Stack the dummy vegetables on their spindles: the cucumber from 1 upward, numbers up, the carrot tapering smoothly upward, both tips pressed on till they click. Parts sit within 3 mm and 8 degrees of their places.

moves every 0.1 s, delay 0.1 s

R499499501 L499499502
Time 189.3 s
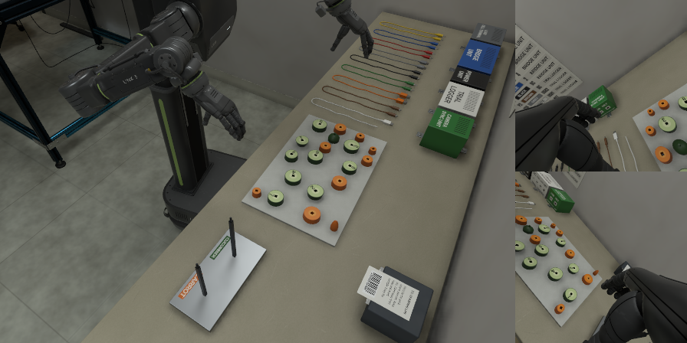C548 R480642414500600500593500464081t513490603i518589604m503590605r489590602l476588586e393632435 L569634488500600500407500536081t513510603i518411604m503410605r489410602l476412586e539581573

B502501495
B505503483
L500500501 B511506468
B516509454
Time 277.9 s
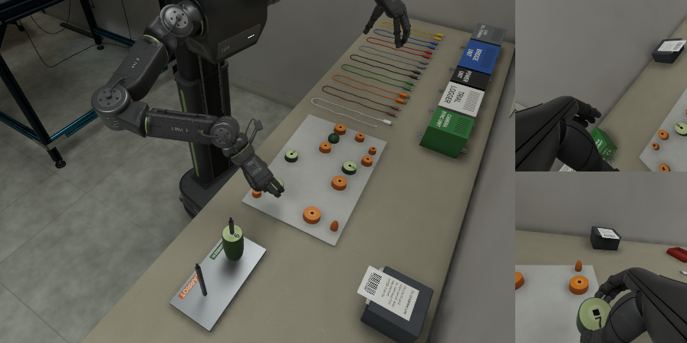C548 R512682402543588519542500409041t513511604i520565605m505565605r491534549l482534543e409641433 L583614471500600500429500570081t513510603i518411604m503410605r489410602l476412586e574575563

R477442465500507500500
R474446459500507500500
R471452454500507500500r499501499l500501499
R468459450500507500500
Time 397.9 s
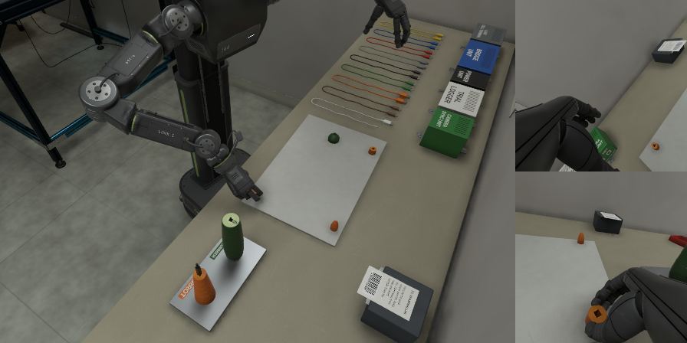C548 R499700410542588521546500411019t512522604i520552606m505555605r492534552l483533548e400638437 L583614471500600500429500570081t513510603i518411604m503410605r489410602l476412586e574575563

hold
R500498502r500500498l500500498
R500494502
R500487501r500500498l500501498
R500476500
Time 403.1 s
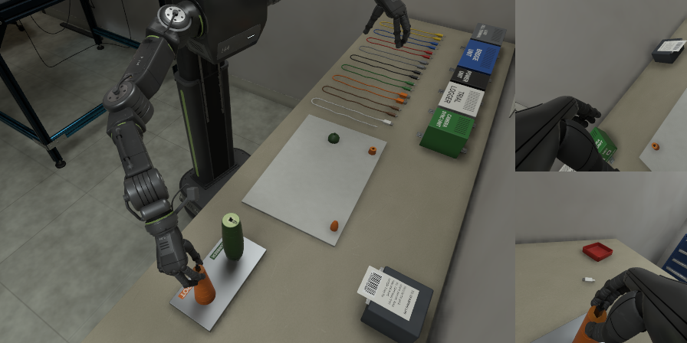C548 R470672334543590501504499400020t512521604i520552606m505555605r491535547l482535543e421635427 L583614471500600500429500570081t513510603i518411604m503410605r489410602l476412586e574575563

Rt500499500i500502500m500502500
Rt500498500i500502500m500502500
Rt500497500i500503500m500503500
Rt500492500i500511500m500508500r500500502l500498502
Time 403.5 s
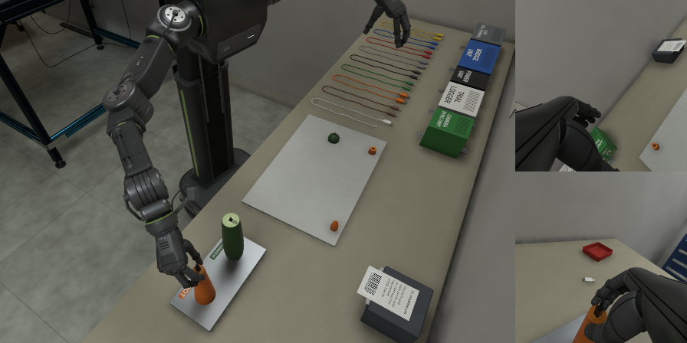C548 R470672334543590501504499400024t512519605i521554606m505557606r491535547l482535543e421635427 L583614471500600500429500570081t513510603i518411604m503410605r489410602l476412586e574575563

Rt500495500r500499503l500499502
Rr500499506l501498504
Rl500499502
hold
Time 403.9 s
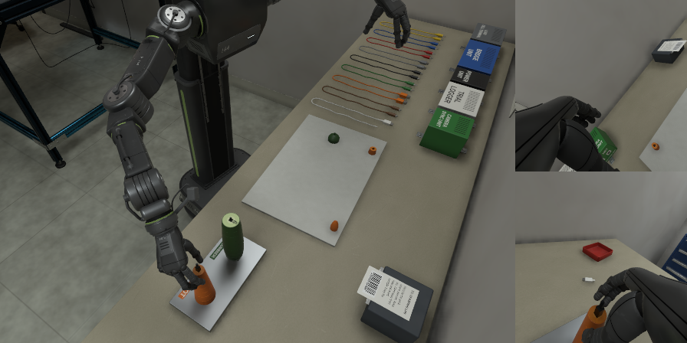C548 R470672334543590501504499400038t512514605i521564606m505564606r492534550l482534545e421635427 L583614470500600500429500570081t513510603i518411604m503410605r489410602l476412586e574575563

Rt501500500r500500502l500500501
R500494502r500500502
R500486502l501500501
R500473502l500500501
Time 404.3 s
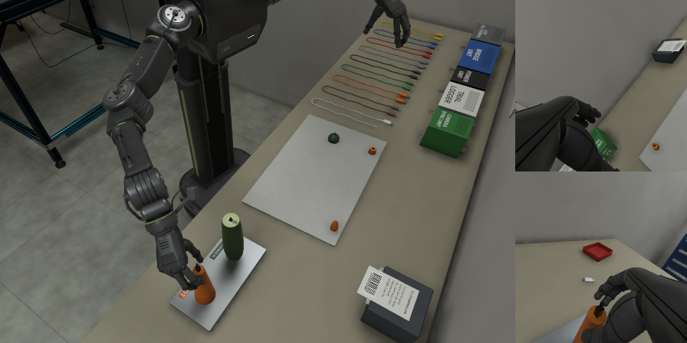C548 R470671334543590501504499400039t513513605i521565606m505565606r492534554l482533547e421635427 L583614470500600500429500570081t513510603i518411604m503410605r489410602l476412586e574575563

R500459502r500500501l500500501
R505451507l500500501
R514450516500499500500l500500501
R526459528500498500500l501500501e491488501
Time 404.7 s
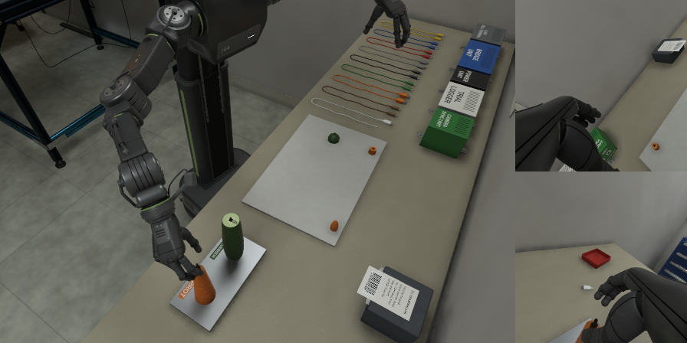C548 R471659335543590501504499400039t513513605i521565606m505565606r492534555l482533549e420632427 L583614470500600500429500570081t513510603i518411604m503410605r489410602l476412586e574575563

R537474539500497499500e487494503
R545488547500496499500l501500501e488498503
R550496552501495498500l500500501
R552499554501494498500
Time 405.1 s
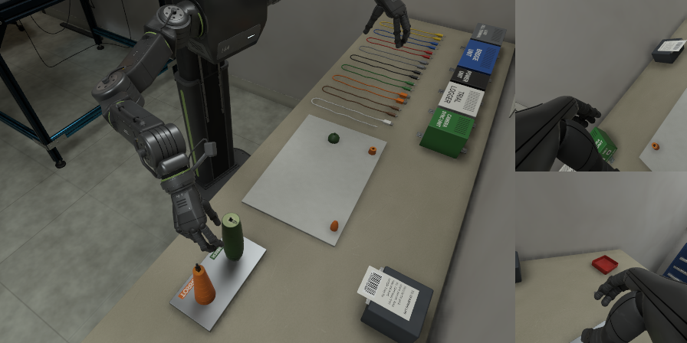C548 R482651346544590501507498400039t513513605i521565606m505565606r492534556l482533550e416629428 L583614471500600500429500570081t513510603i518411604m503410605r489410602l476412586e574575563

R553500554501493498500
R553501554501493497500
R553502554501493497500
R553503554501492497500
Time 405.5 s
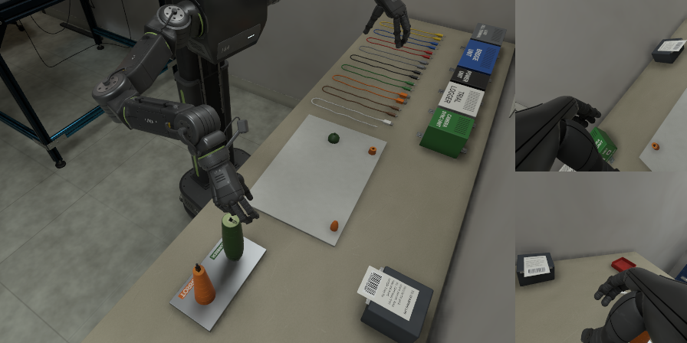C548 R499651362545589505513498401039t513513605i521565606m505565606r492534556l482533550e416630428 L583614471500600500429500570081t513510603i518411604m503410605r489410602l476412586e574575563

R552505554501492497500
R552507553501492497500e521508496
R552508553501492497500
R552510553500492497500
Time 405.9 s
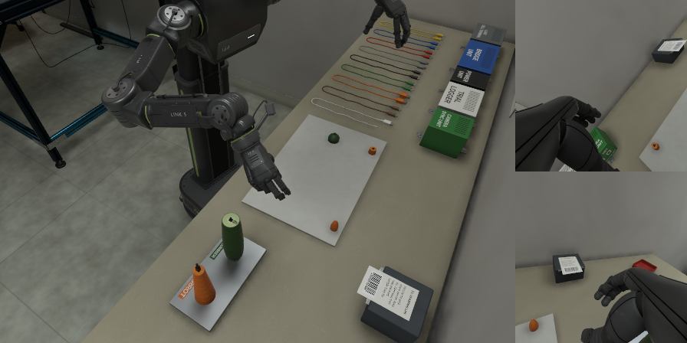C548 R516653379547588509521498402039t513513605i521565606m505565606r492534556l482533550e421633427 L583614471500600500429500570081t513510603i518411604m503410605r489410602l476412586e574575563

R551512552500492497500
R551514552500492497500
R551516552501492497500
R550517551501492497500e538516502
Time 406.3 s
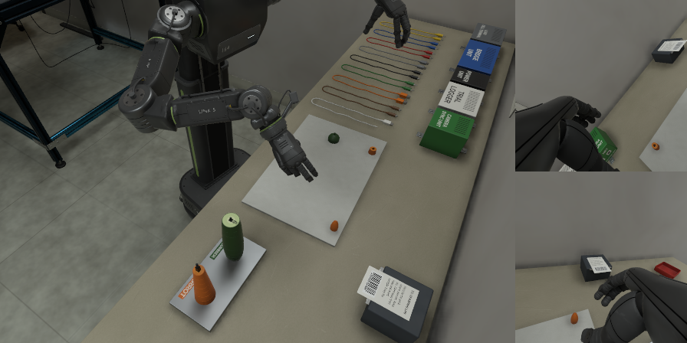C548 R533657395549586513530498405039t513513605i521565606m505565606r492534556l482533550e430637426 L583614471500600500429500570081t513510603i518411604m503410605r489410602l476412586e574575563

R550518551500493498500e540514503
R550519551500493498500
R550519551500494499500
R550519551500494500500
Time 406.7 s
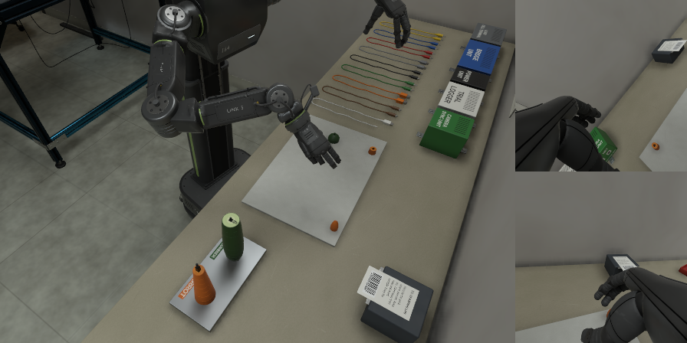C548 R549663411549585517537497407039t513513605i521565606m505565606r492534556l482533550e442642427 L583614471500600500429500570081t513510603i518411604m503410605r489410602l476412586e574575563

R550520551500495501500
R550520550499496501500e552511517
R550520551499496502500
R550519550499497502500
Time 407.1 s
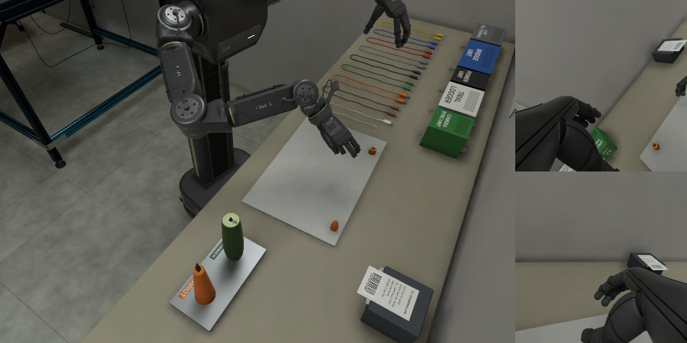C548 R566670426547586520542498409039t513513605i521565606m505565606r492534556l482533550e458647431 L583614471500600500429500570081t513510603i518411604m503410605r489410602l476412586e574575563

R550519550500498503500
R549520550500498503500
R549523549500498503500e553503536
R543529544499498502500e546504536
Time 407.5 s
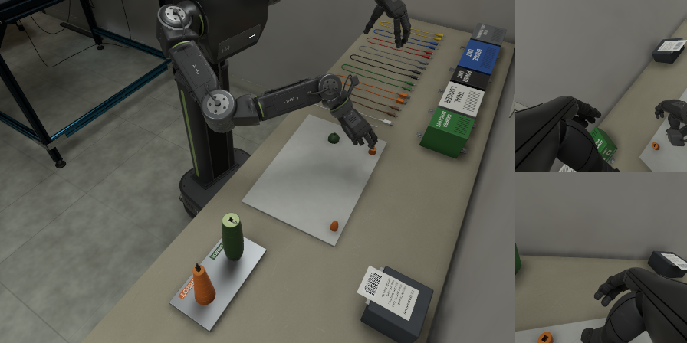C548 R582677442544587521545500411039t513513605i521565606m505565606r492534556l482533550e475649439 L583614471500600500429500570081t513510603i518411604m503410605r489410602l476412586e574575563

R534536535499498501500
R522539524
R512536513500499500500
R504528506
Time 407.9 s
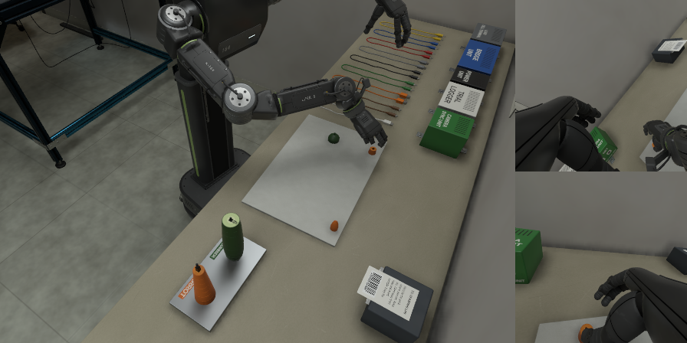C548 R593688453541588522547500412039t513513605i521565606m505565606r492534556l482533550e488651449 L584614471500600500429500570081t513510603i518411604m503410605r489410602l476412586e574575563

hold
hold
hold
hold
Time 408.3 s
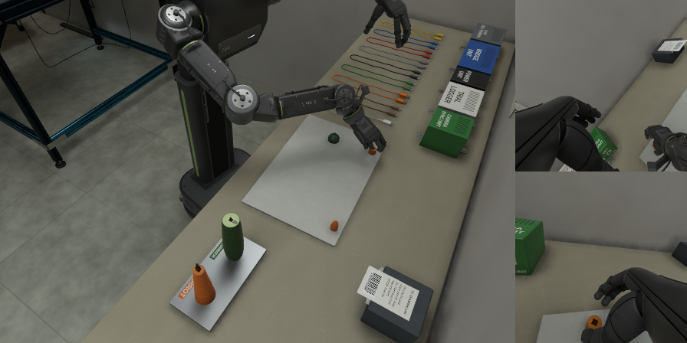C548 R594693454541588522547500412039t513513605i521565606m505565606r492534556l482533550e489654452 L583614471500600500429500570081t513510603i518411604m503410605r489410602l476412586e574575563

R499500500
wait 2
R499508500t500505500i499493500m500494500
R499516500
R499519500t500505500i500493500m500494500
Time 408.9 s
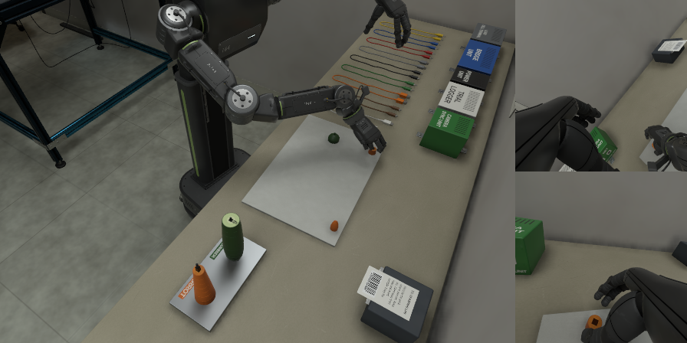C548 R594694454541588522547500412037t513514605i520564606m505564606r492534556l482533550e489655453 L583614471500600500429500570081t513510603i518411604m503410605r489410602l476412586e574575563

R498515500t500505500i500492500m500494500
R498510500t500505500i500493500m500494500
Rt500505499i500492499m500494499
Rt500505499i500492499m500494499
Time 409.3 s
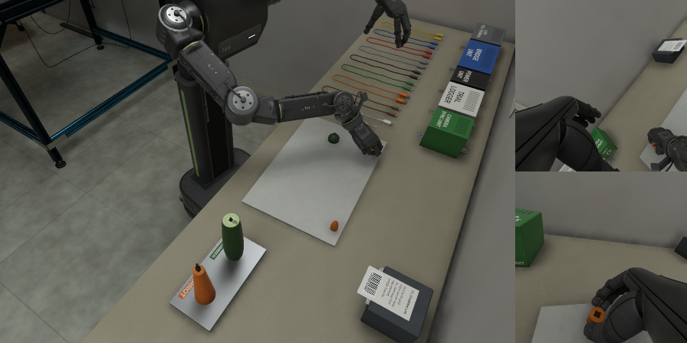C548 R594700454541588522547500412021t513521605i520553606m505555606r492534556l482533550e489657454 L583614471500600500429500570081t513510603i518411604m503410605r489410602l476412586e574575563

Rt499500500i500496500m500499500
Rt500506499i499497499m500498499r500500499
Rt501512497i498496498m500496498r500500497l500500498
Rt501515496i498494497m500494497l501500498
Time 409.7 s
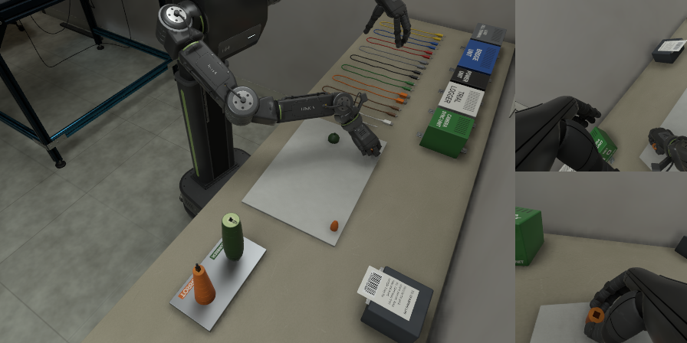C548 R594700454541588522547500412018t513521605i520549606m505553606r492534556l482533550e489657454 L583614471500600500429500570081t513510603i518411604m503410605r489410602l476412586e574575563

hold
Rt501514496i499492497m500493497r500500498l501500498
Ri499493498m499493498r500500498
Rr500500498l500500498
hold
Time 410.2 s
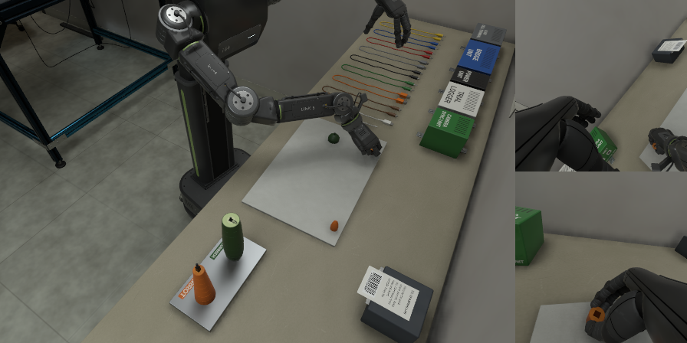C548 R594700454541588522547500412015t513523604i520550605m505552605r492534552l483533547e489657454 L583614471500600500429500570081t513510603i518411604m503410605r489410602l476412586e574575563

Rr500500498l500500498
R499498501
R499493501
R499486500r500501498l500501498
R497472499e501487491
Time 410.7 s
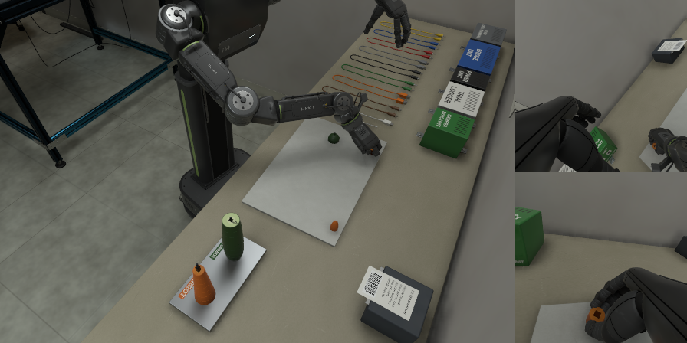C548 R594700454541588522547500412015t513523604i520550606m505552605r492534549l482533545e489657454 L583614471500600500429500570081t513510603i518411604m503410605r489410602l476412586e574575563

R494461496500501500500
R485452488500503499500
R474450478500505498500t500514496r500501499l500501500
R462456466500506497500
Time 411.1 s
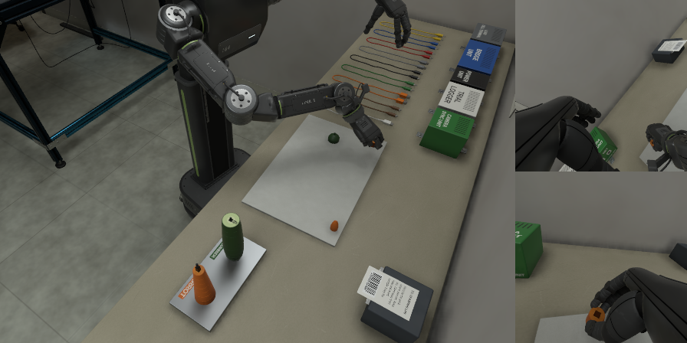C548 R592689452542588521546500411015t513523604i520550606m505552605r492535548l482534543e488653450 L583614471500600500429500570081t513510603i518411604m503410605r489410602l476412586e574575563

R454465457500506496500e457491464
R449472453500506495500
R447476451500505494500
R445477450500505494500
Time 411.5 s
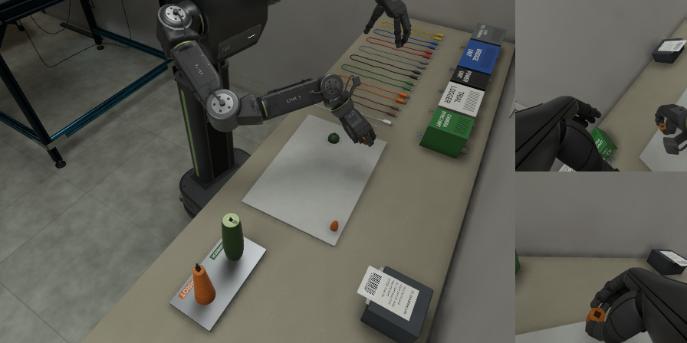C548 R580677440547586518540498408015t513523604i520550606m505552606r492535547l482535543e475650440 L583614471500600500429500570081t513510603i518411604m503410605r489410602l476412586e574575563

R445478450500506493500e441494475
R445478450500506493500
R445478450501507492500
R445478450501507493500
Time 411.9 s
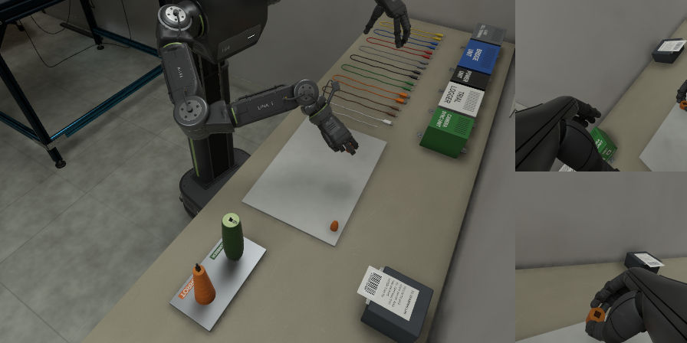C548 R563670424555582515534495406015t513523604i520550606m505552606r492535547l482535543e457649431 L583614471500600500429500570081t513510603i518411604m503410605r489410602l476412586e574575563

R446478451501508493500
R446478451502509494500e449485494
R447479451502510496500e452482496
R447479451502512497500e456481498
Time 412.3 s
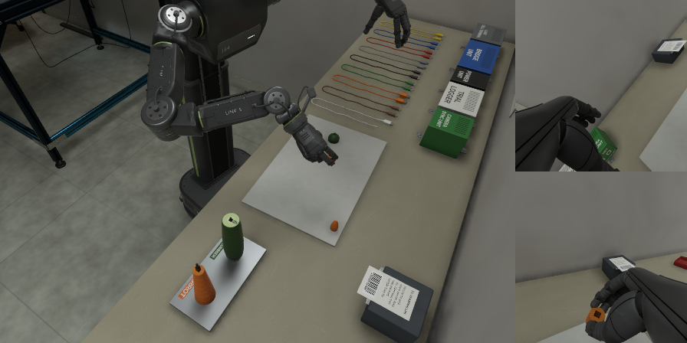C548 R546663408562578511525494403015t513523604i520550606m505552606r492535547l482535543e438646428 L583614471500600500429500570081t513510603i518411604m503410605r489410602l476412586e574575563

R447481451503513498500
R446482451503514500500
R446484451503516501500
R446486451503517503500
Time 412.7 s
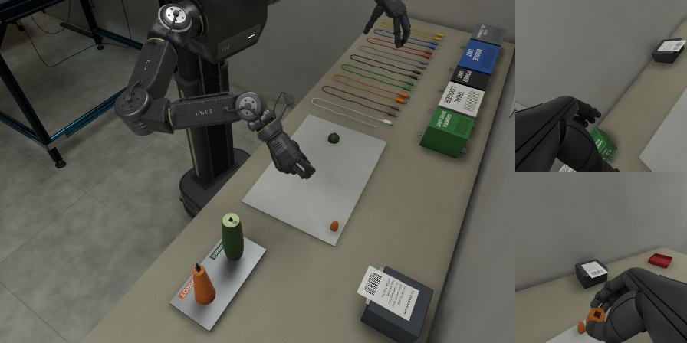C548 R529657392565576505511496401015t513523604i520550606m505552606r492535547l482535543e424640428 L583614471500600500429500570081t513510603i518411604m503410605r489410602l476412586e574575563

R446488450503518505500
R446490450503519507500
R447492450503520508500e492488500
R447494451503521508500e496488499
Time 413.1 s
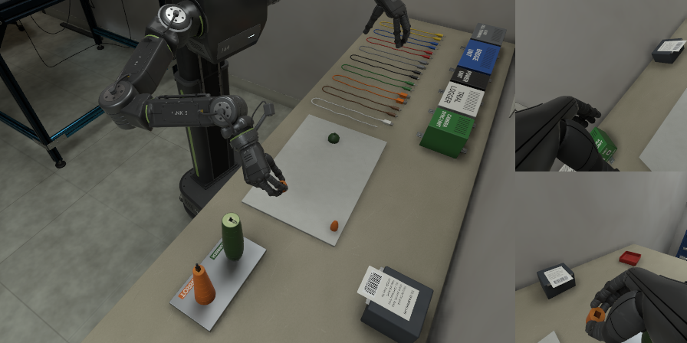C548 R512653375562578496493500400015t513523604i520550606m505552606r492535547l482535543e417636429 L583614471500600500429500570081t513510603i518411604m503410605r489410602l476412586e574575563

R447496451502521509500
R446497451502520509500
R446499450502519509500
R447499450501517507500
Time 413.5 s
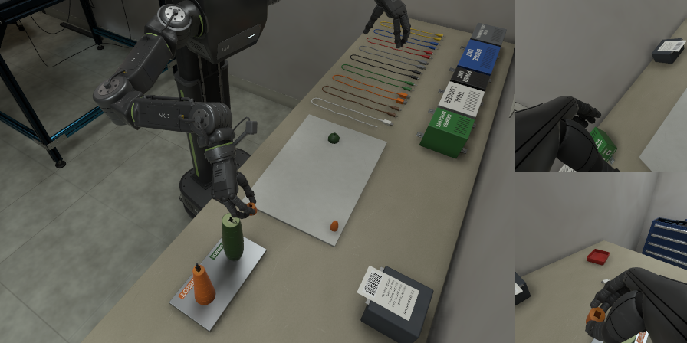C548 R494652359553584486471502404015t513523604i520550606m505552606r492535547l482535543e415632428 L583614471500600500429500570081t513510603i518411604m503410605r489410602l476412586e574575563

R448501451501516506500
R452506455500513505500
R458512462500511504500
R470518474
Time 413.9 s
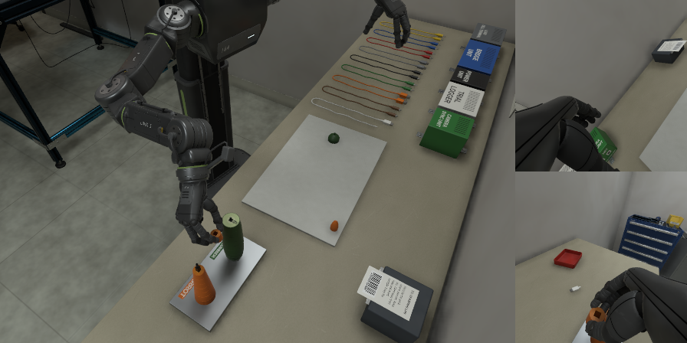C548 R477653343544587479455502411015t513523604i520550606m505552606r492535547l482535543e418631428 L583614470500600500429500570081t513510603i518411604m503410605r489410602l476412586e574575563

R482519485
R491515493499502501500
hold
hold
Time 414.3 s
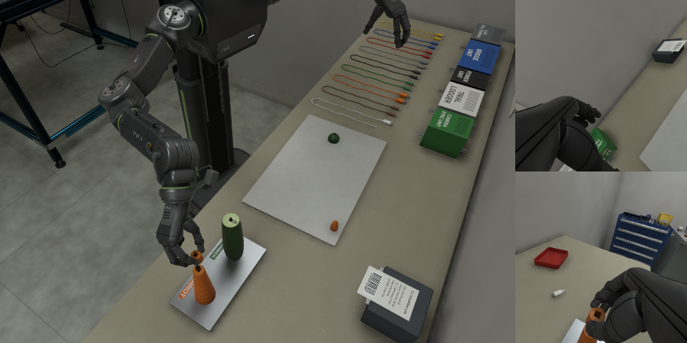C548 R469658335541588477449501414015t513523604i520550606m505552606r492535547l482535543e419632427 L583614470500600500429500570081t513510603i518411604m503410605r489410602l476412586e574575563

hold
hold
R501500501500500502500
R502501500500500504500
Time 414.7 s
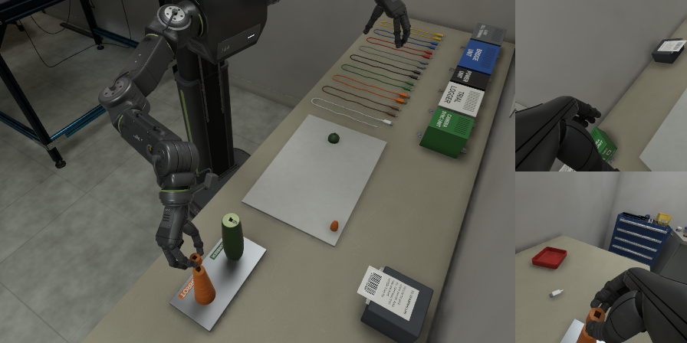C548 R469659335540588476449500414015t513523604i520550606m505552606r492535547l482535543e419633427 L583614471500600500429500570081t513510603i518411604m503410605r489410602l476412586e574575563

R502504499
R501506500
R501508501
R500509502
